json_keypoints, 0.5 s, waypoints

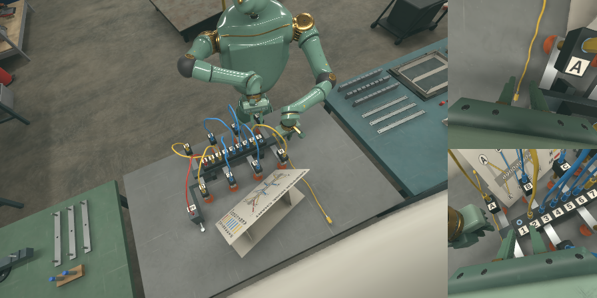R 500 -47 203, 60 3 -80, 5 -100 0, 30. L 542 92 99, 3 1 -100, 34 -94 0, 30. Base. Camera 1110 -140 1087, -49 -8 -87, 7 99 -13
{"right": {"points": [428.5, -50.3, 298.7, 499.0, -22.0, 202.6, 501.3, -71.6, 202.5]}, "left": {"points": [538.0, 90.6, 219.3, 550.6, 68.5, 99.4, 533.7, 115.1, 99.3]}, "base": [0.0, 0.0, 0.000]}

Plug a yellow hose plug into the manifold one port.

{"right": {"points": [434.7, -54.7, 307.8, 494.6, -20.1, 206.7, 501.9, -69.2, 206.4]}, "left": {"points": [556.3, 113.9, 206.8, 541.2, 75.5, 91.4, 515.7, 118.1, 91.2]}, "base": [-0.1, -0.1, -0.001]}
